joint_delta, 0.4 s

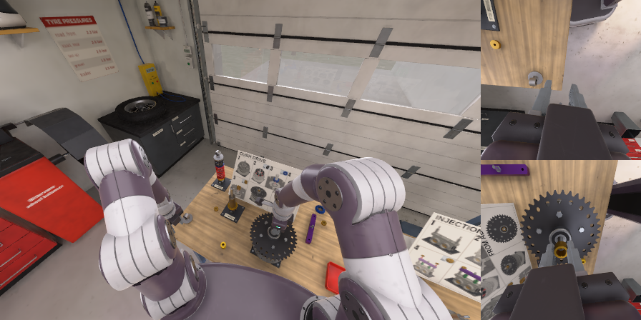R joints -24 10 31 115 -1 24 121, 334 -66 218, 0 0 -100, -99 10 0, 26. L joints 40 9 42 115 0 14 -150, 267 365 174, 0 0 -100, -94 34 0, 37. Torso joints 780. Base. Camera 22 19 880, 71 15 -69, 21 -98 0

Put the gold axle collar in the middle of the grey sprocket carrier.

R503513512497499477497487 L500499500501500500500500 B500500500
